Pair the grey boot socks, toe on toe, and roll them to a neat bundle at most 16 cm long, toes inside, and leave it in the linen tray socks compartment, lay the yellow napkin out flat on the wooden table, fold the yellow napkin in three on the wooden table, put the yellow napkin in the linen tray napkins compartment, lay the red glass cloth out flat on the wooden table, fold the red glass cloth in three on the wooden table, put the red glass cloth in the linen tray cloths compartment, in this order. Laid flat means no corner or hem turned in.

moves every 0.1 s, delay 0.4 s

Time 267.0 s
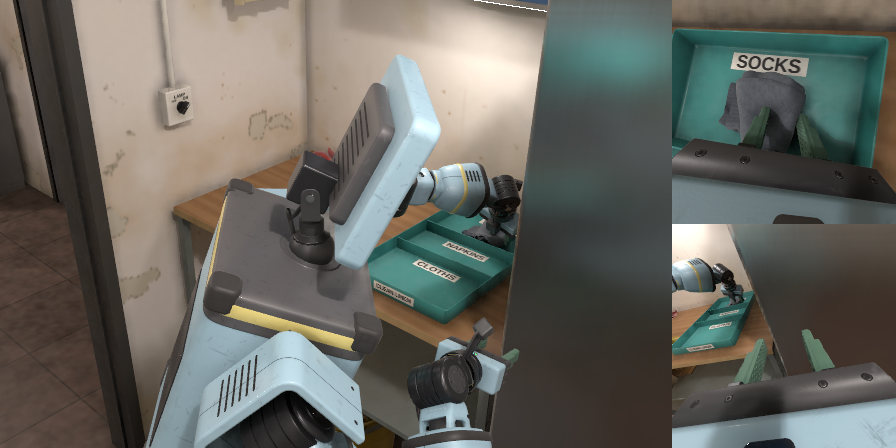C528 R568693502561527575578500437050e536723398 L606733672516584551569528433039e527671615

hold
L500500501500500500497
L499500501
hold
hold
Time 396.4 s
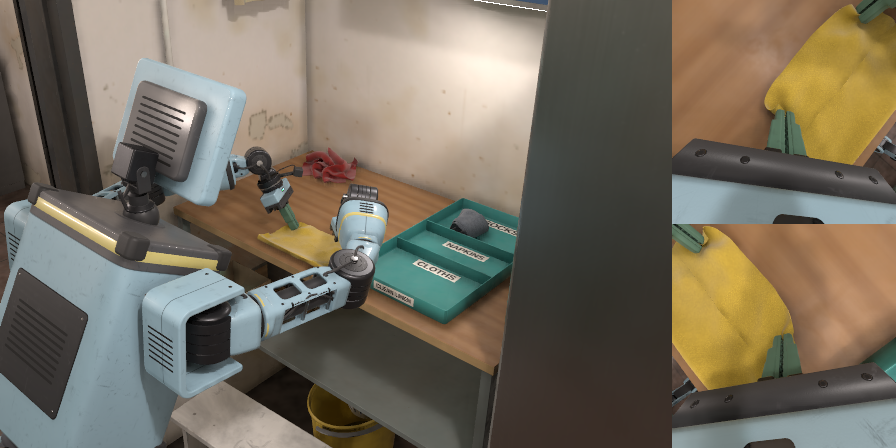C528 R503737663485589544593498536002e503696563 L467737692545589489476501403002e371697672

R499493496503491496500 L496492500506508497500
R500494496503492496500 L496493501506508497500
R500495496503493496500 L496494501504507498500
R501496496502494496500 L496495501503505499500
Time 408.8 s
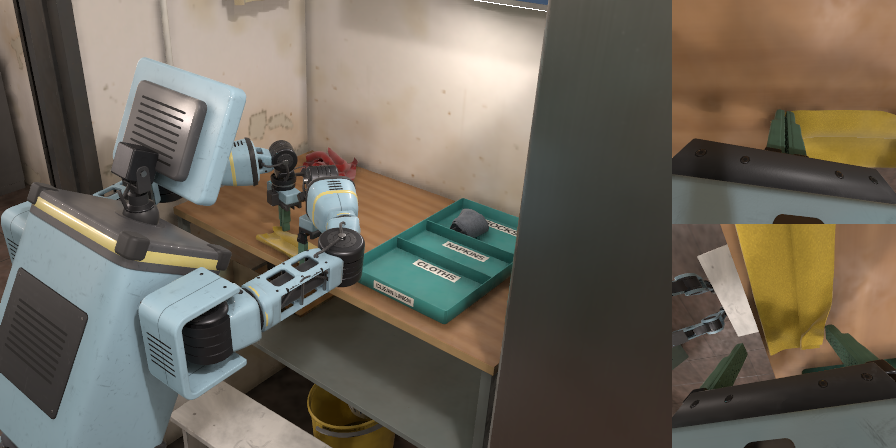C528 R486732641497600496566505575110e498686568 L460736689499600500554500416002e388687664

R498499497498500502500
R498499498498500502500
R498499498
R498500498499500501500
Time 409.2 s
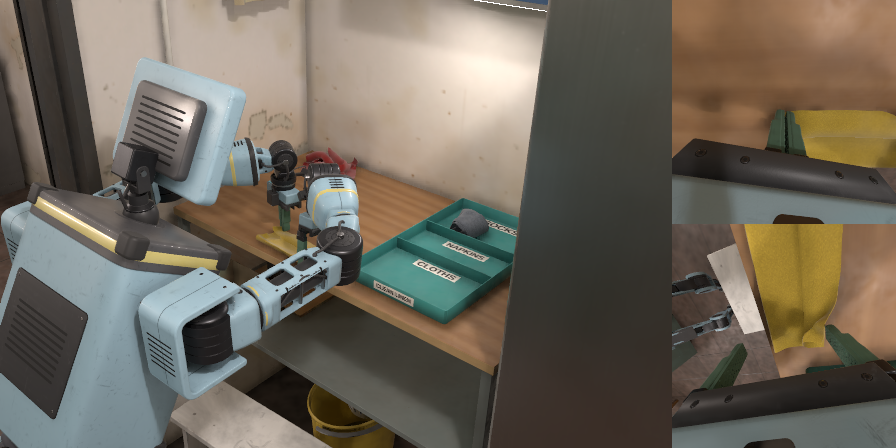C528 R484731640493599491566511574110e497686569 L460736689499600500554500416002e388687664

hold
hold
hold
R501500501
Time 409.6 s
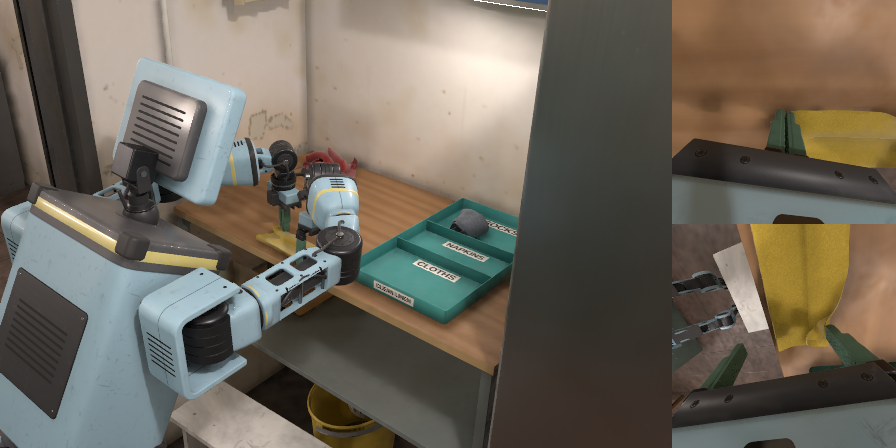C528 R484731639491599489566514574110e497686569 L460736689499600500554500416002e388687664

R502500501
R503500502
R503501502
R503503502
R503504501
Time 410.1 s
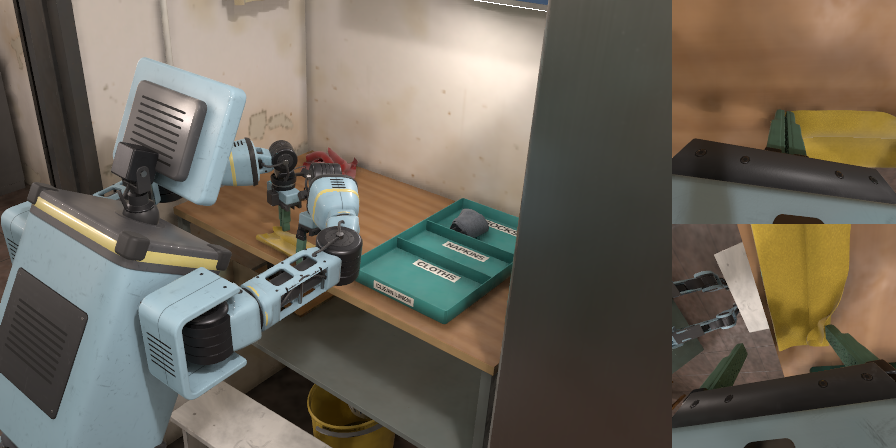C528 R484731639490599489566515574110e497686569 L460736689499600500554500416002e388687664

R503505500
R502505499
R500505498
R499504498
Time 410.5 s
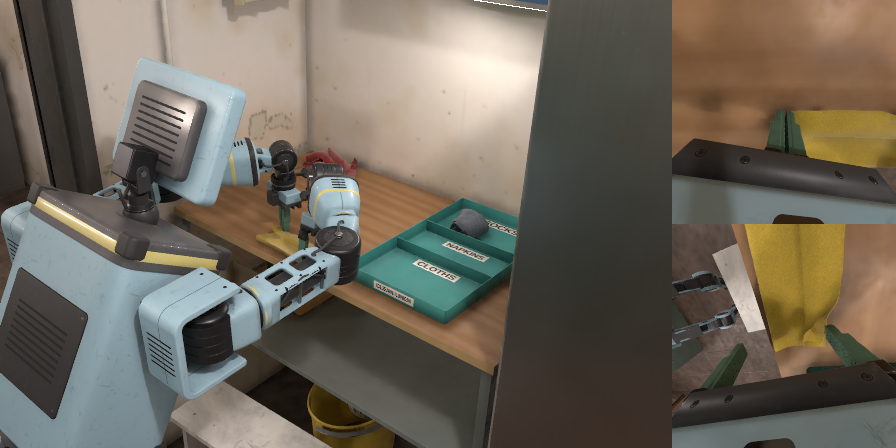C528 R485732640490599489566515574110e496686570 L460736689499600500554500416002e388687664

R498502497
R498500497
R498500497
R498500498
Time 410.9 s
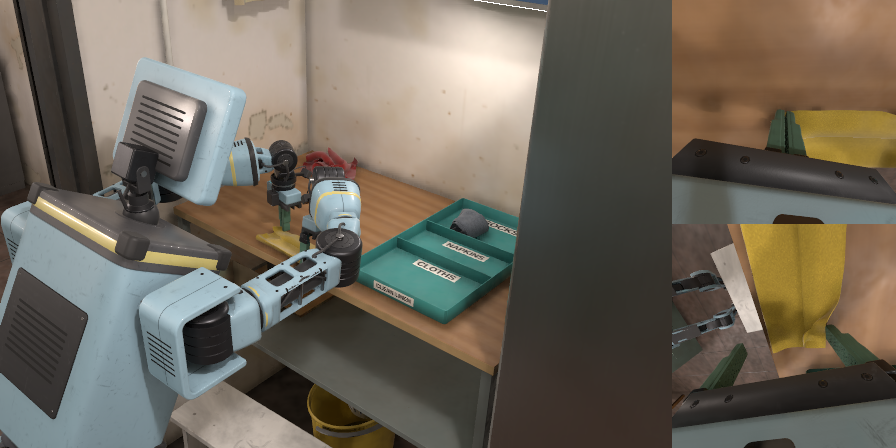C528 R486733640490599489566515574110e497687569 L460736689499600500554500416002e388687664

hold
hold
R502499502
R504498504501500499497
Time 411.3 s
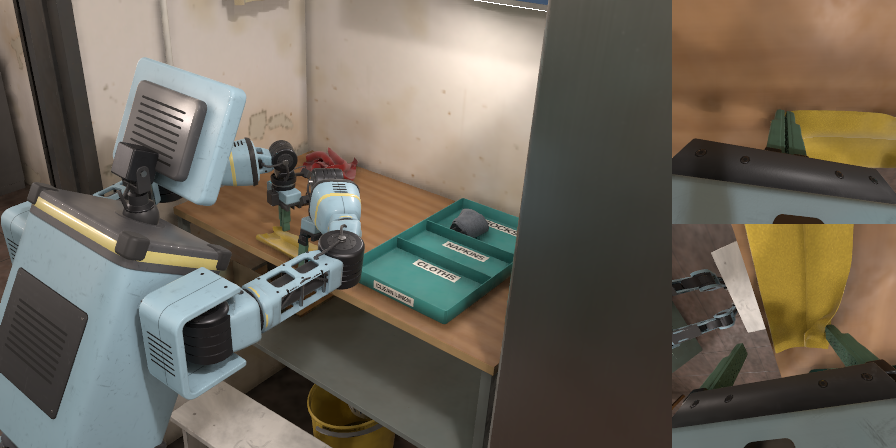C528 R485734638490599489566515574110e498688568 L460736689499600500554500416002e388687664

R506497507502502498500
R507495509502504497483
R507493511502506497500
R507492512502508497479
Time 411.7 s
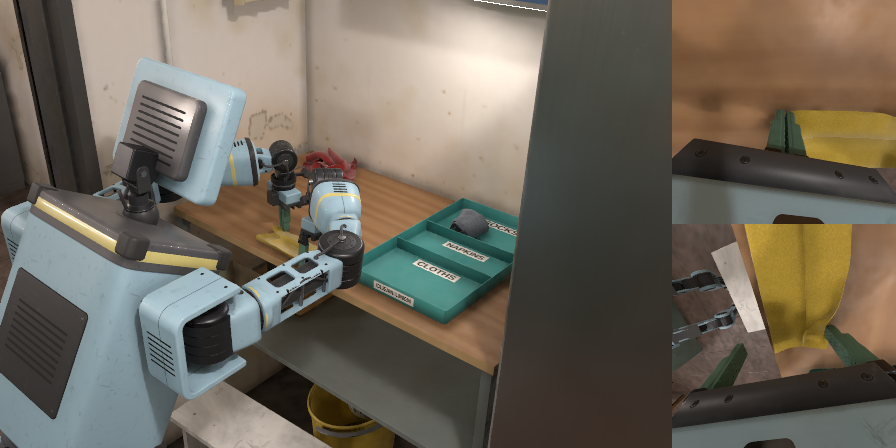C528 R485734639490599489566515574110e498688568 L460736689499600500554500416002e388687664

R506492511502508497500
R504493510502508497479
R503495510502510497500
R503498511502511498483
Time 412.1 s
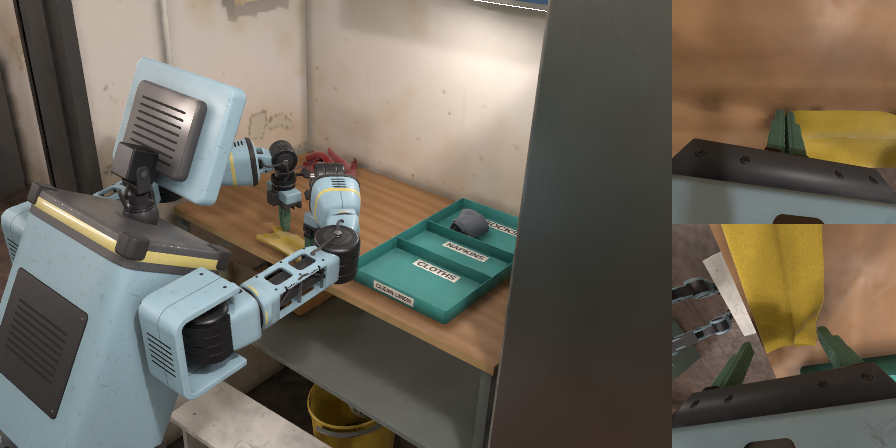C528 R488731643493599492571510569083e496686570 L460736689499600500554500416002e388687664

R503500511502513498500
R502500510502514498490
R500501508501513498500
R500502507501512498496
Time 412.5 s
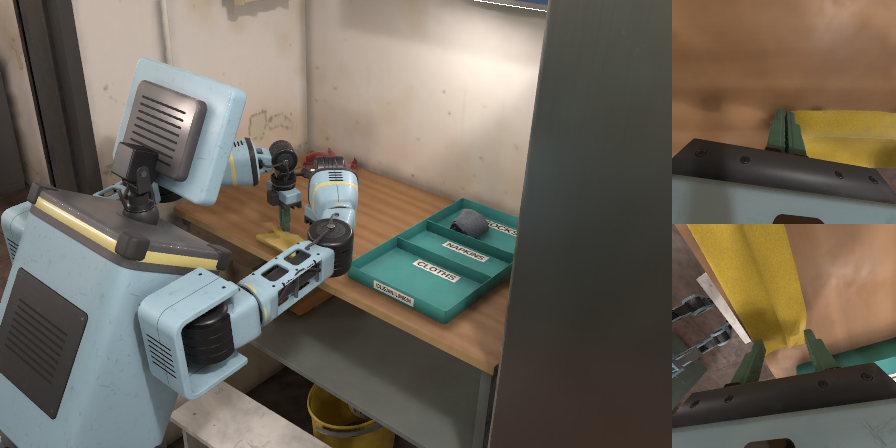C528 R490729647497600495579506560055e493683573 L460736689499600500554500416002e388687664

R499502506501509498500
R500502504501507499500
R500503502
R500504501
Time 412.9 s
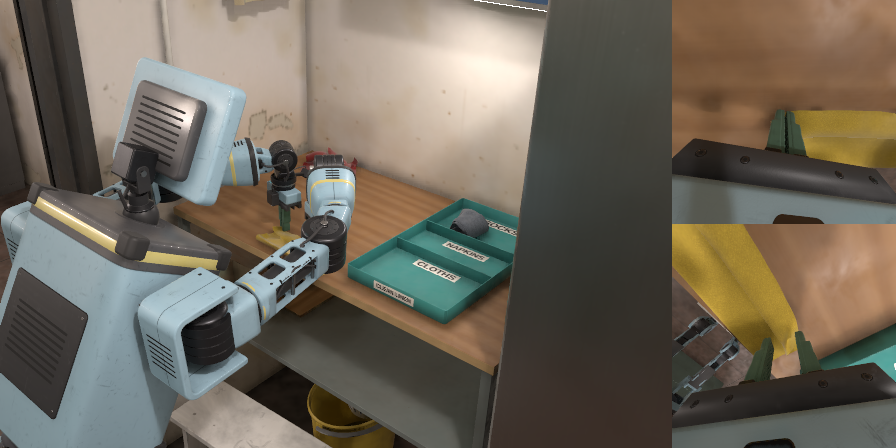C528 R490729651499600498591502542027e489683575 L460736689499600500554500416002e388687664

R500505500
R500506500
R500508500
R500508500
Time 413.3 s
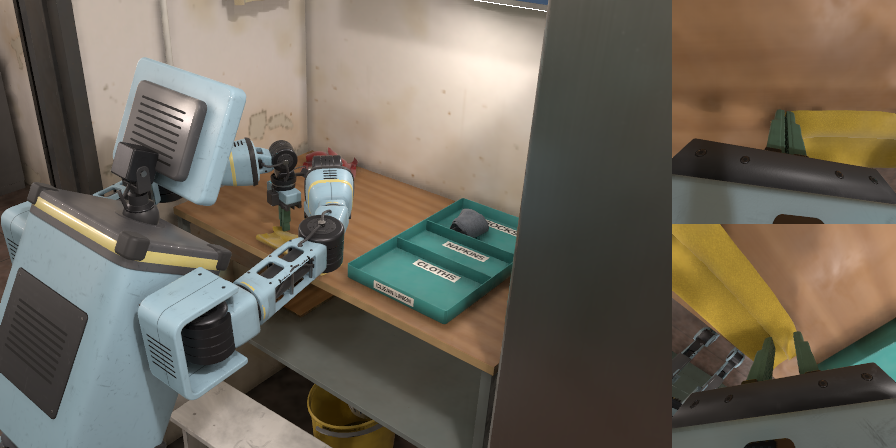C528 R490730653500600499594500534027e488683577 L460736689499600500554500416002e388687664

R500508500
R500507500
R500506500
R500504500
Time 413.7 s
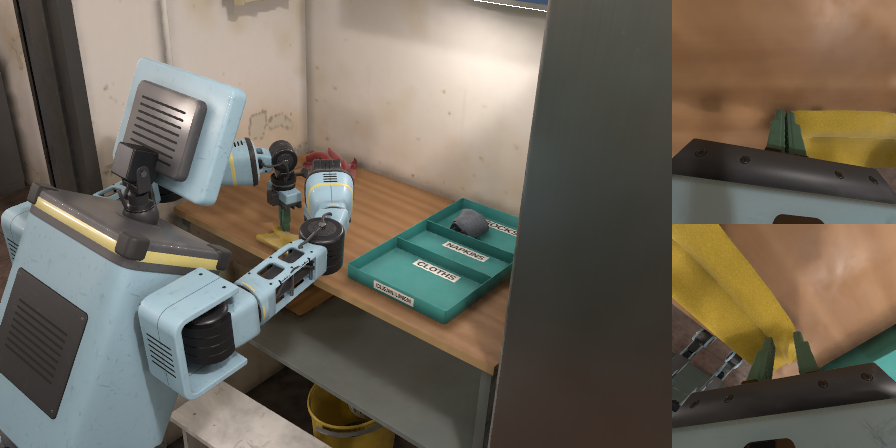C528 R490733653500600499594500534027e488685577 L460736689499600500554500416002e388687664

hold
hold
hold
R501497500500498500506
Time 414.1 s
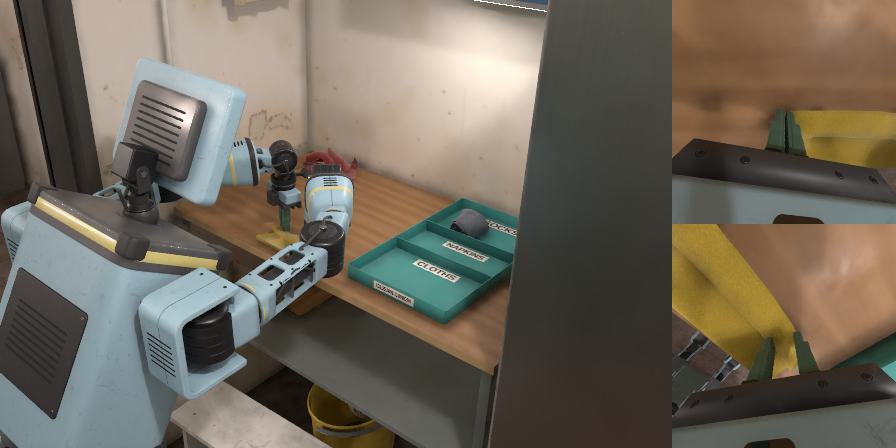C528 R490736653500600499594500534027e488686576 L460736689499600500554500416002e388687664

R502494499500495500520
R503491499500492501500
R504490498499490501520
R504491497499487501500
R504494496499485501525
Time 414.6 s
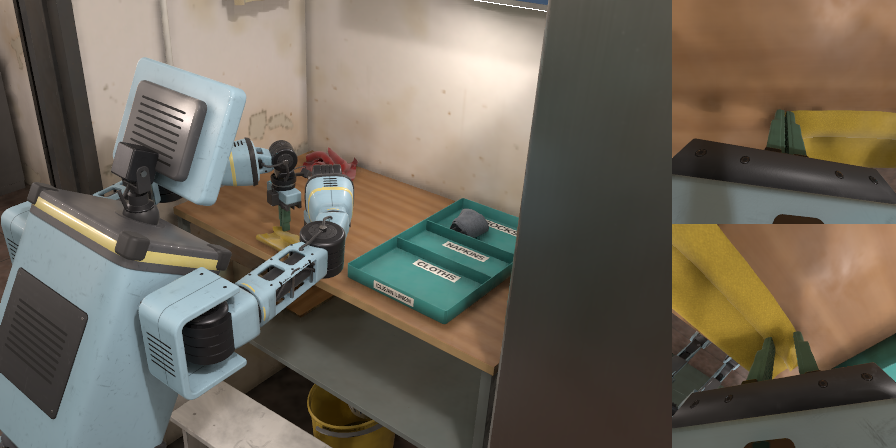C528 R490736653500600499594500535032e489686576 L460736689499600500554500416002e388687664

R503497493499485501500
R500499491499485501520
R498501489500486501500
R496502489500488501508
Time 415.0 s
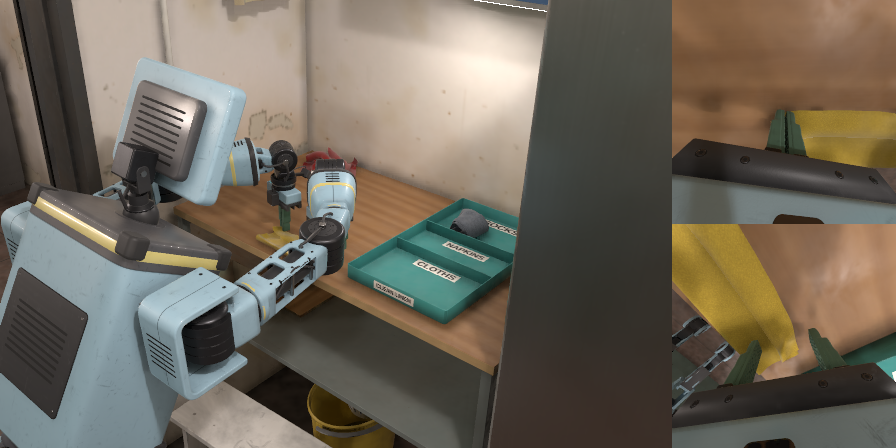C528 R492732652499600499587502549066e489684576 L460736689499600500554500416002e388687664

R496502491500491501500
R497501493499493501500
R498501496
R499500499500499500500
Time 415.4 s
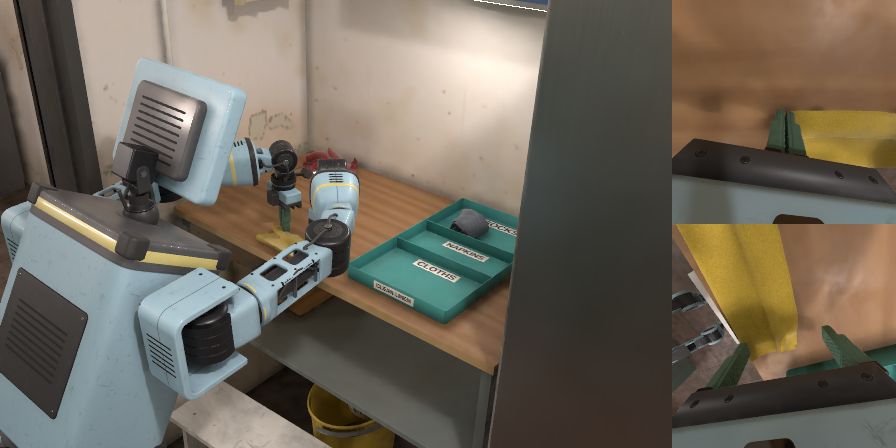C528 R492731648498600497574503567100e492684573 L460736689499600500554500416002e388687664

hold
hold
L500497500501501498500
L499494500502502496500
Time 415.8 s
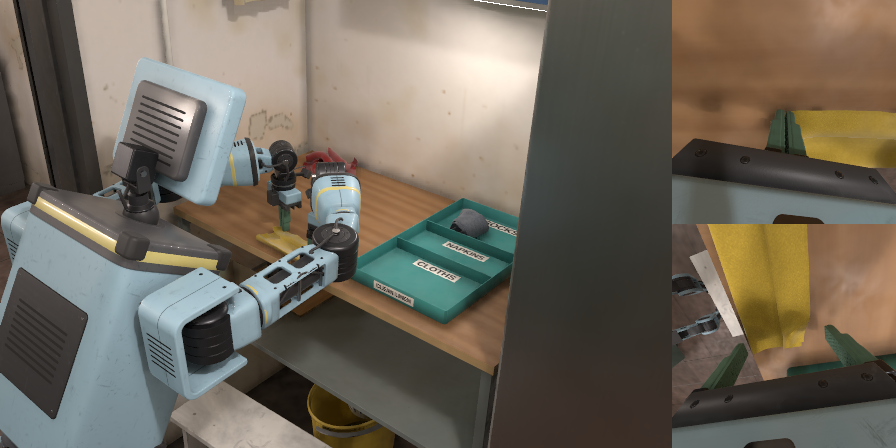C528 R491732645498600497566504575108e495685571 L460736689499600500554500416002e388687664

L497490500502503494500
L496488500502504492500
L496487500503504490500e473494513
L495487499504505490500
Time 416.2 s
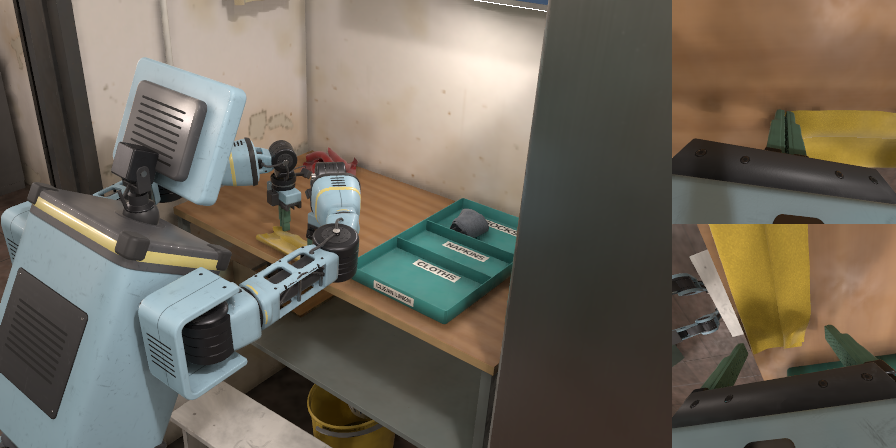C528 R491732645498600497566504575108e495685570 L460736689500600500554500416002e387687664

L495487498503505491500
L496489498503504492500
L497492499502503493500
L498495499501503495500
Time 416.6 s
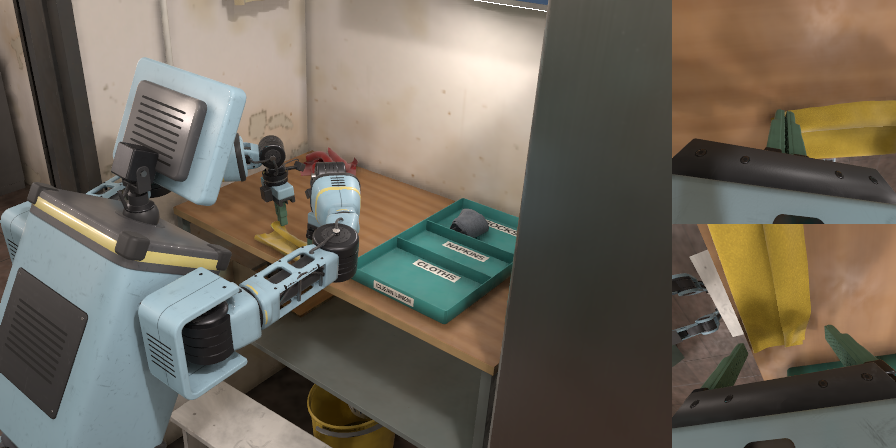C528 R491732645498600497566504575108e495685570 L459732689510599504550498413002e377685669

L499497499
hold
hold
hold
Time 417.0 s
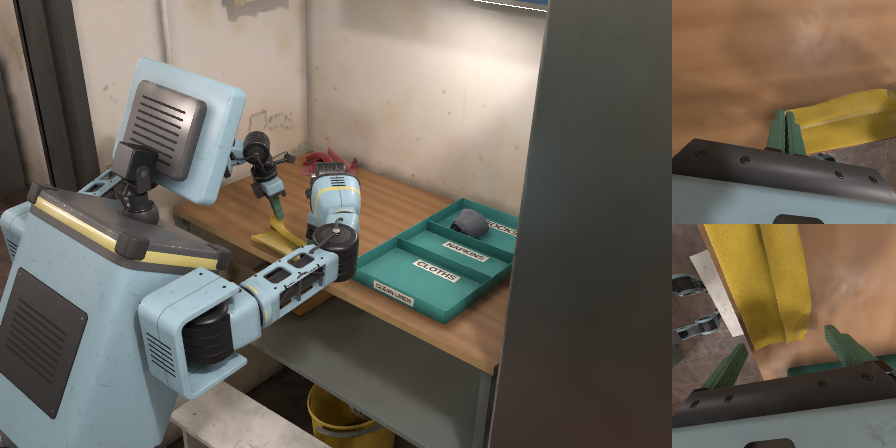C528 R491732645498600497566504575108e495685570 L457726688525596508543497410002e368684673

R500500501500503500497
R500499502500506500490
R500498503500510500494
R500497503501513499494
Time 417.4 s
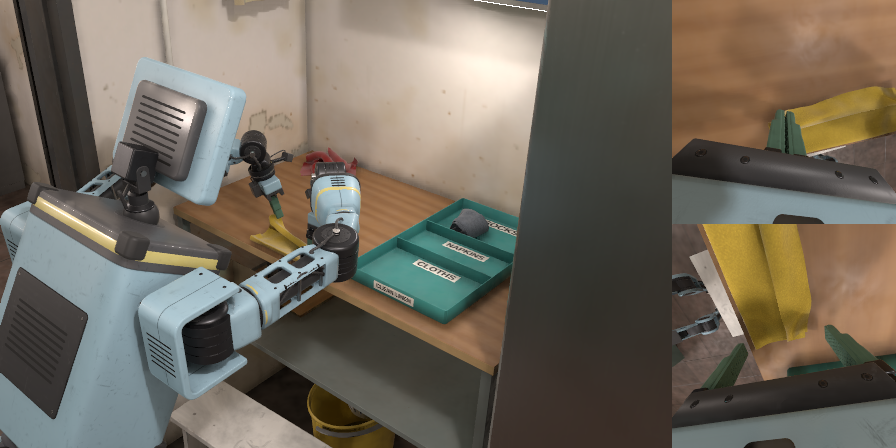C528 R491732645498600497566504575108e495685570 L457725688527596508542496409002e366684673

R500497504501515499500
R500498504500516500493
R500499505500517500500
R500499505501517499493
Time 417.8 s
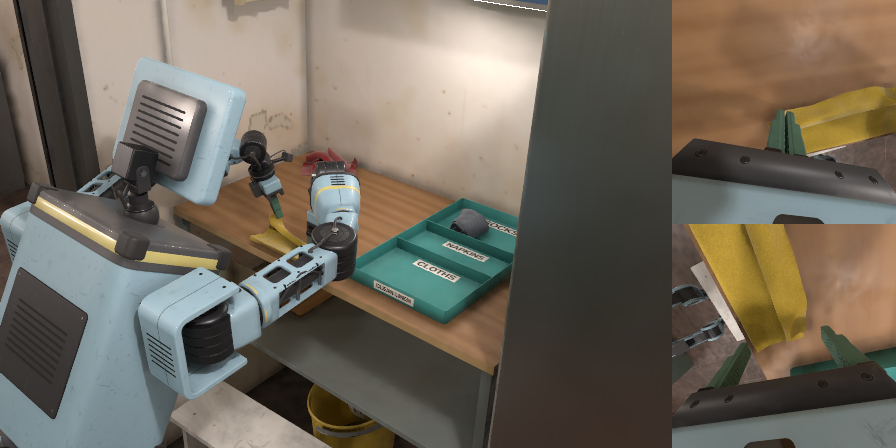C528 R491731646497600497574504567098e495685571 L457725688527596508542496409002e367684673

R500498505501517499500
R500499505501517499494
R500499505501517499500
R501499505500517500494
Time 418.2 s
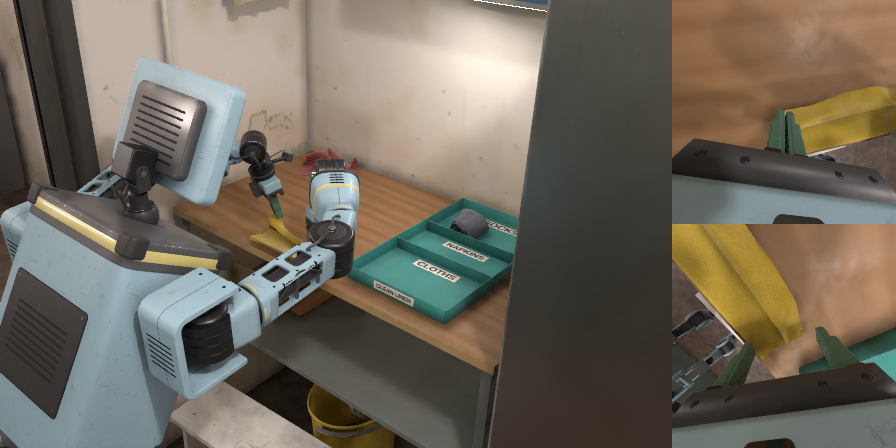C528 R491730648497600498587503549085e493684572 L457725688527596508542496409002e367684673

R500499505500517500500
R499500505501517499494
R500500505501517499500
R500500506500517500494
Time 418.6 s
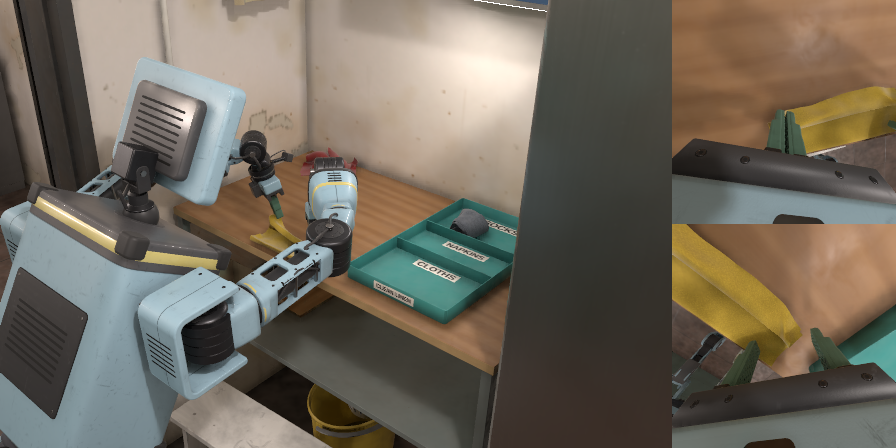C528 R491730650499600500597501525072e492684573 L457725688527596508542496409002e367684673

R500500507500517500500
R500500507501516499494
R500501507501516499500
R500501508501517499494
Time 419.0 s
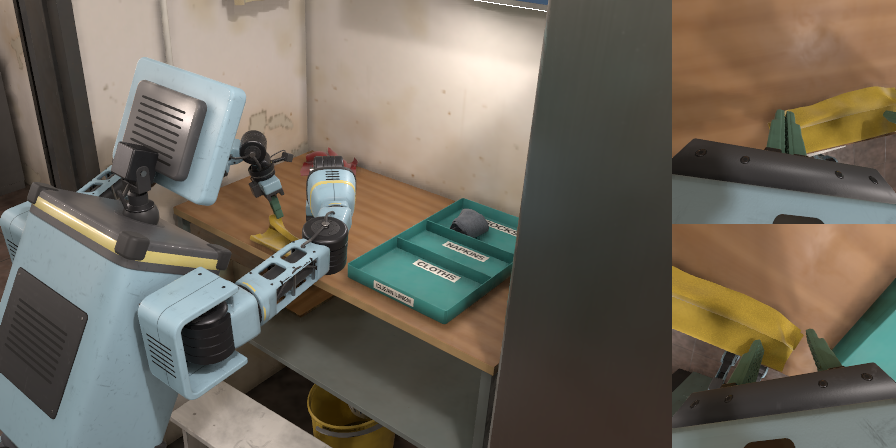C528 R491729653499600501600501496054e490683575 L457725688527596508542496409002e367684673

R500502508501517499500
R500503508500517499496
R500504507500517500500
R500504506501517500500
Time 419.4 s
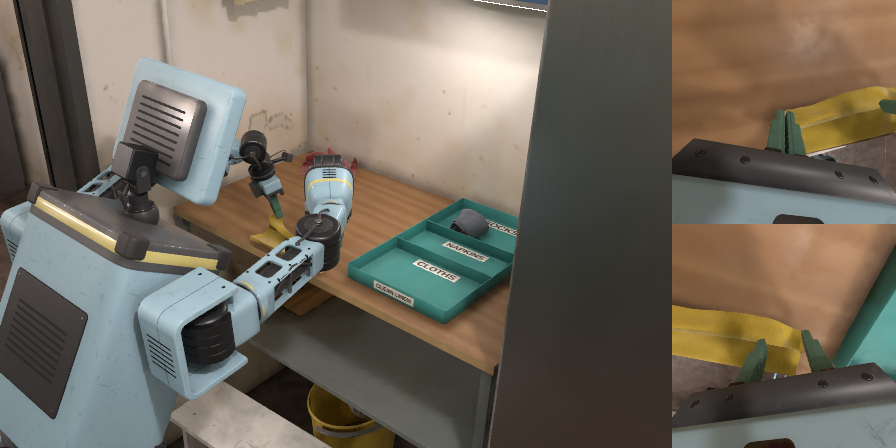C528 R491730656500600502596500471042e486683578 L457725688527596508542496409002e367684673

R500504504501516499500
R500505503501513499500
R500508501500508500500
R500510500500503500503
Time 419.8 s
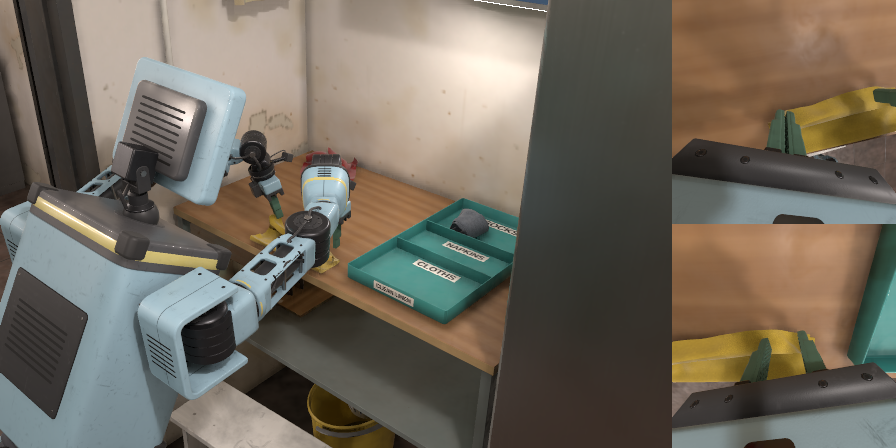C528 R491731659501600502585500447038e481683581 L457725688527596508542496409002e367684673

R500507500
R500502500500500500496
R500500500
hold
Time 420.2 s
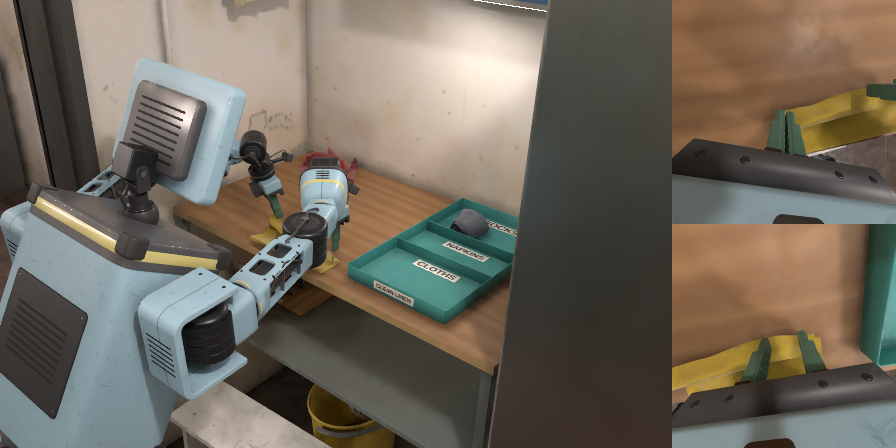C528 R491734660503600503575500433038e479684582 L457725688527596508542496409002e367684673

hold
hold
R500501500
R499502501
R498504501
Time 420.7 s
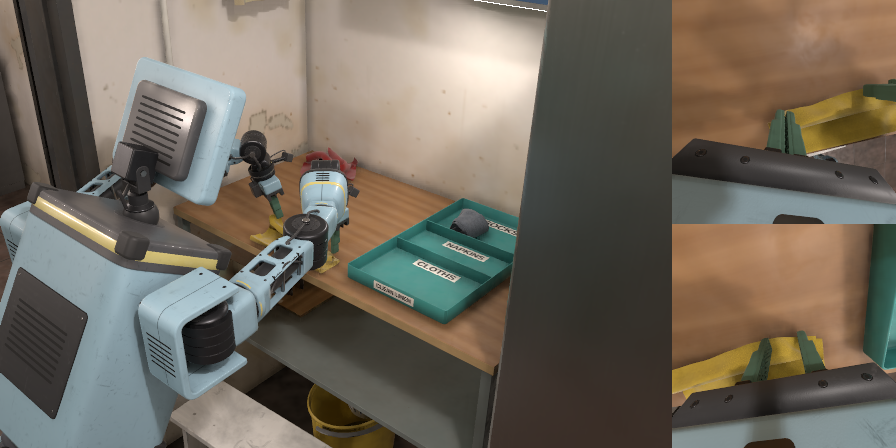C528 R491735660503600503575500433037e480685582 L457725688527596508542496409002e367684673

R498505501
R499506501
R499506501
R499505501
R499503500
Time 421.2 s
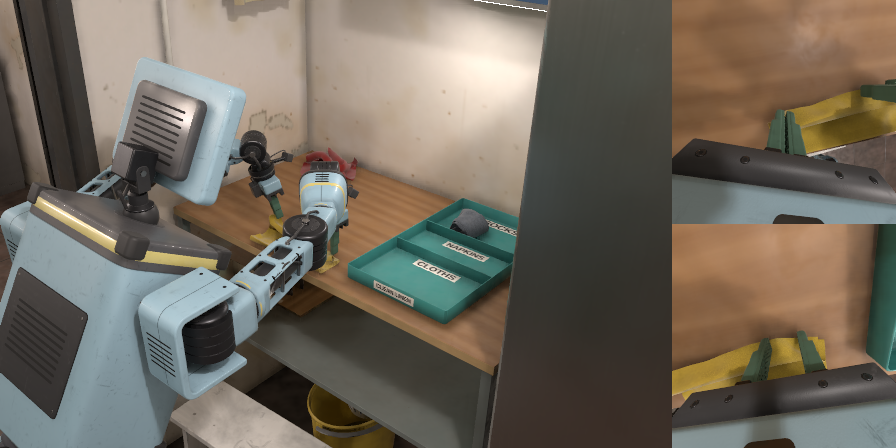C528 R490736660503600503575500433037e479686582 L457725688527596508542496409002e367684673

hold
R500503500
hold
hold
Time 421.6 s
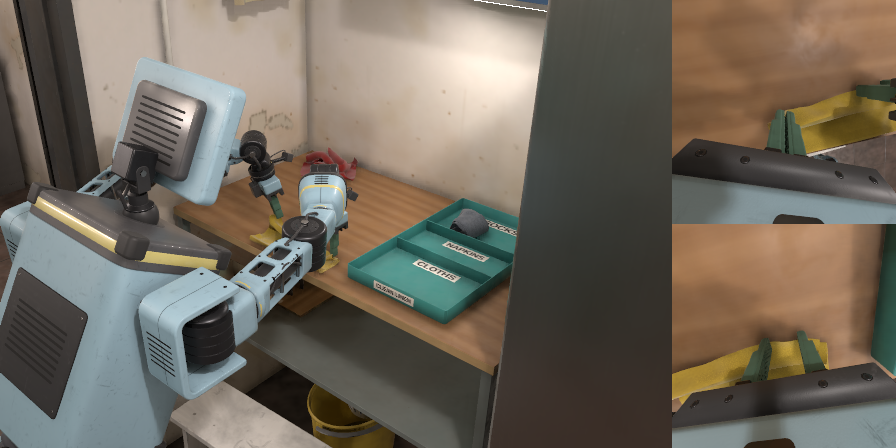C528 R490738660503600503574500433037e479687583 L457725688527596508542496409002e367684673

R500503500500500500497
hold
hold
hold
R500503500500500500496
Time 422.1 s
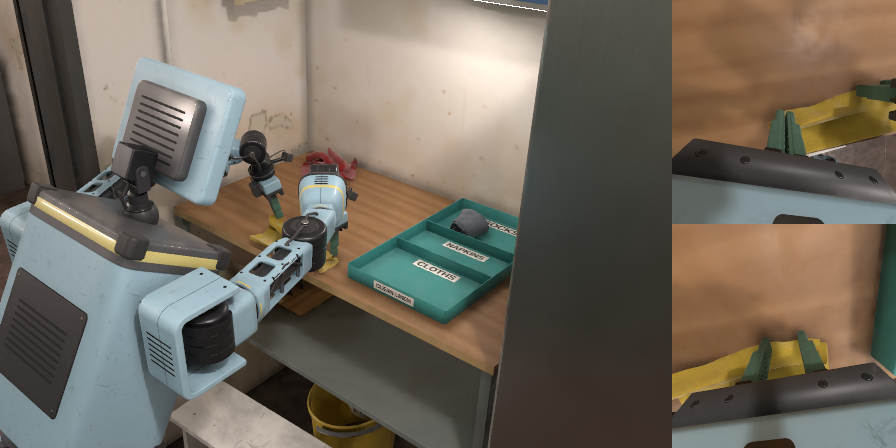C528 R490738660503600503575500433036e479687583 L457725688527596508542496409002e367684673

hold
hold
hold
R500503500500500500495
hold
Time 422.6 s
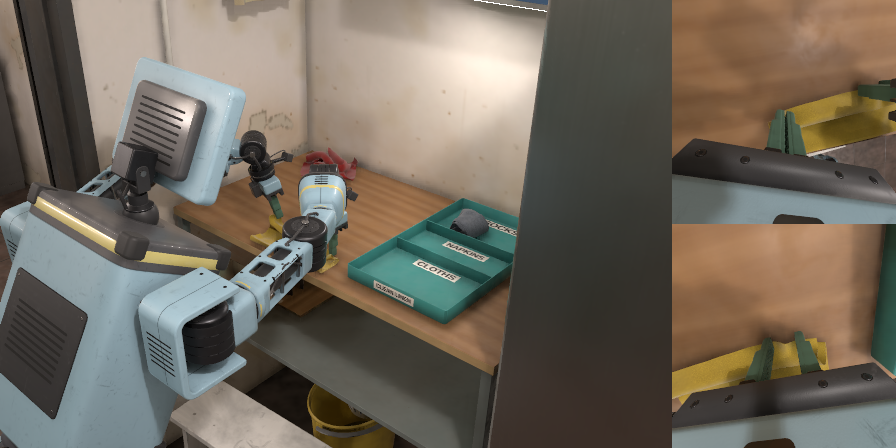C528 R490738660503600503575500433030e479687582 L457725688527596508542496409002e367684673

hold
hold
R500503500500500500494
hold
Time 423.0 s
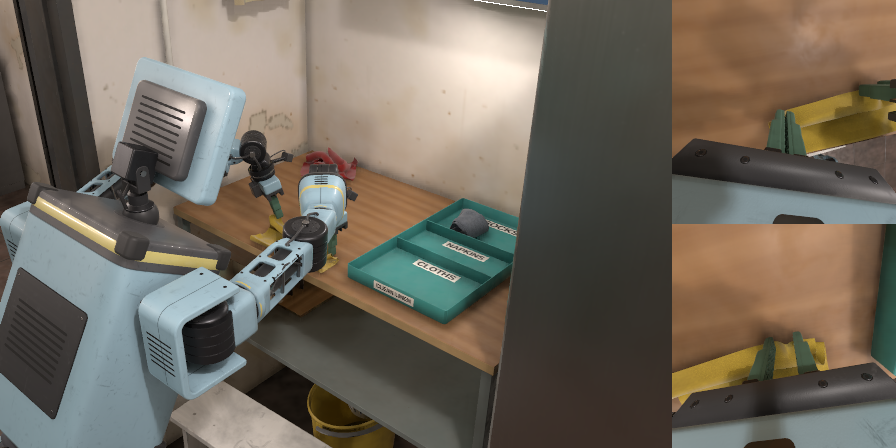C528 R490738660503600503575500433026e479687582 L457725688527596508542496409002e367684673

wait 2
R500503500499500501495
hold
R500503500500500500500
hold
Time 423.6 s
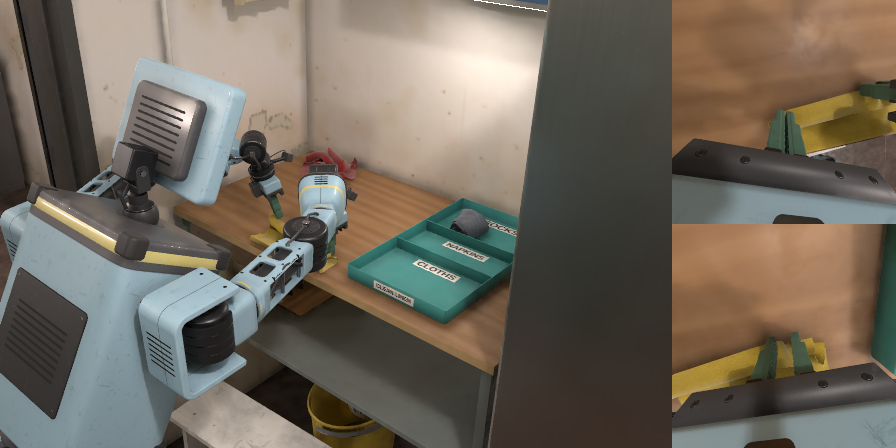C528 R490738660503600503575500434020e480687582 L457725688527596508542496409002e367684673

R500503500500500500495
hold
hold
hold
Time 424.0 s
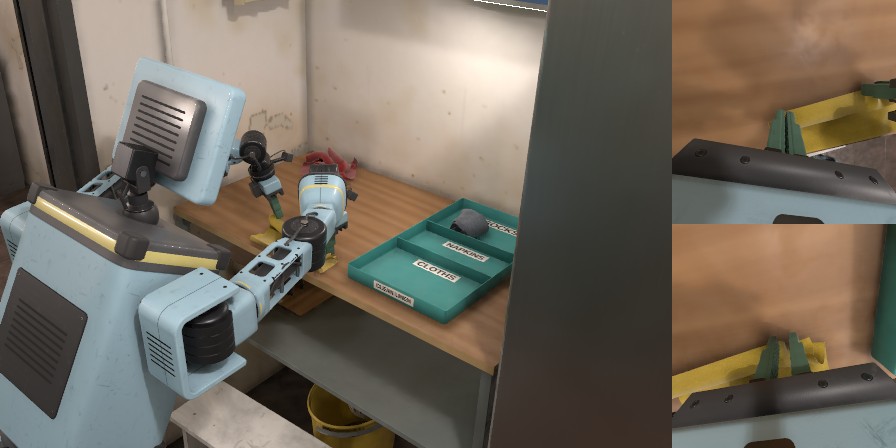C528 R490738660503600503575500434015e479687583 L457725688527596508542496409002e367684673

R500503500500500500497
hold
hold
hold
R500503500499500500495
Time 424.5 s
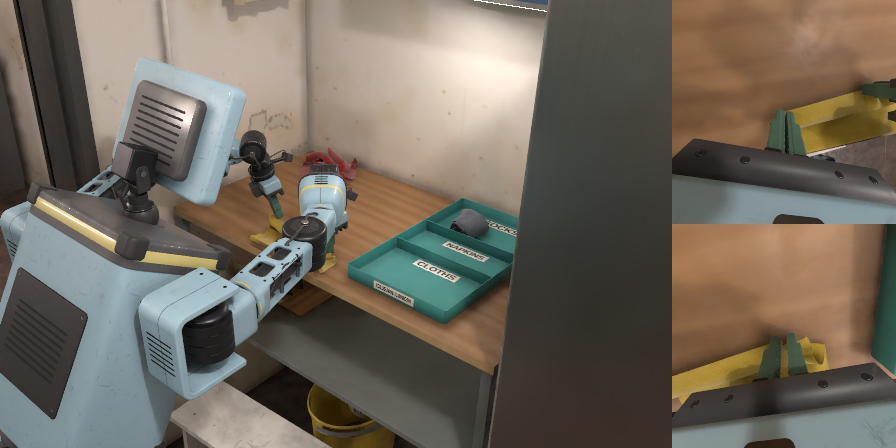C528 R490738660503600503575500434011e479687583 L457725688527596508542496409002e367684673

hold
R501503499500500500500
R501503499
hold
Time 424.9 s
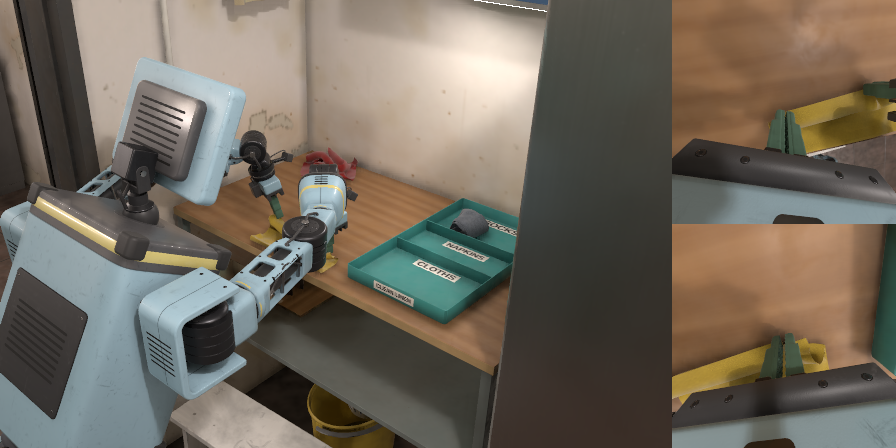C528 R490738661503600503575500434006e479687582 L457725688527596508542496409002e367684673

hold
hold
hold
hold
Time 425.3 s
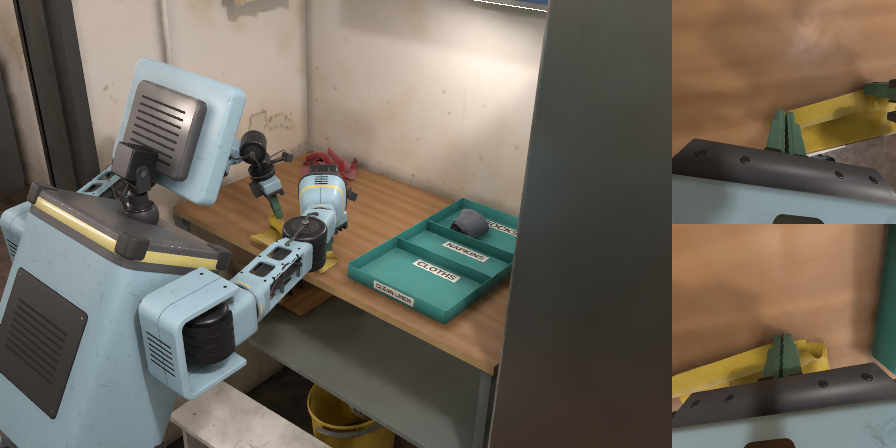C528 R490738661503600503575500434002e479687582 L457725688527596508542496409002e367684673

hold
R501500499500500499500 L500500500501503500500
R501498499502500498500 L500500500501506500500
R502493499503500496500 L500500500501509499500
R502489498504500496500 L500499500501511499500
R502487498505500495500 L500498500502513499500
R502487498506500495500 L500497500502515499500
R501488498506500495500 L500497500502515500500
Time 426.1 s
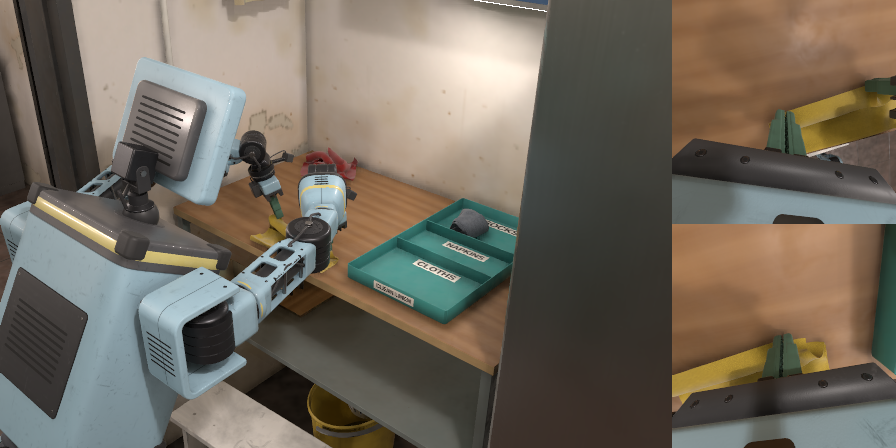C528 R490737660505600505575500434002e481687581 L457725688528596507536497407002e366684673

R501489498506500495500 L500497500501515500500
R501488497506500494500 L500497500501515499500
R500488497506500493500e512489487 L499497500502515499500
R500489497507500493500 L498496499502515500500
